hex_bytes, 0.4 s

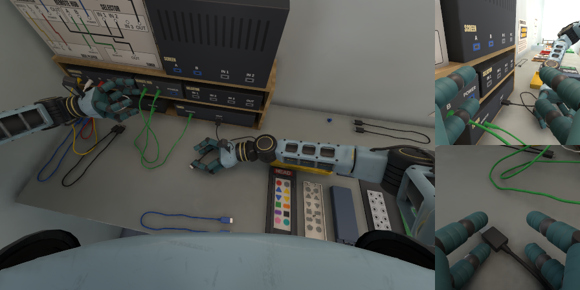R -60 545 262, -93 37 5, 2 -9 100, 36, tips 19 -26 131, 19 26 131, -19 26 131, -19 -26 131. L -241 369 365, 98 -9 15, 15 -1 -99, 59, tips 19 38 131, 19 -38 131, -19 -38 131, -19 38 131. Base. Head 0 60. Camera 1375, 0 87 49, 100 0 0

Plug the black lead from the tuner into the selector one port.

82A7CF85C83681D7F1AEA80080080080080080080080080080080080080080080080080080076D800800800800800800800800800800800800800800800800800
